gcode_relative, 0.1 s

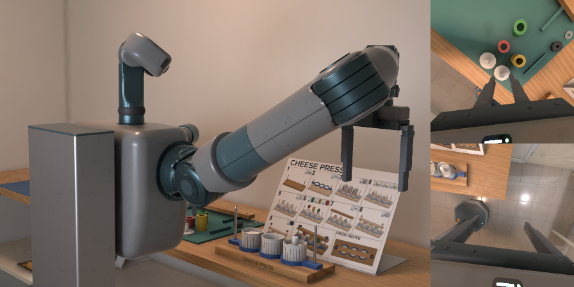R 352 -482 330, 0 0 -100, 0 -100 0, 128. L 501 308 83, 0 -1 -100, 79 -62 0, 40. Base. Camera -814 -1181 592, 69 71 -14, 72 -70 1

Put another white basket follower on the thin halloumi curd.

T2 G91 G1 X0.0 Y0.2 Z-2.9
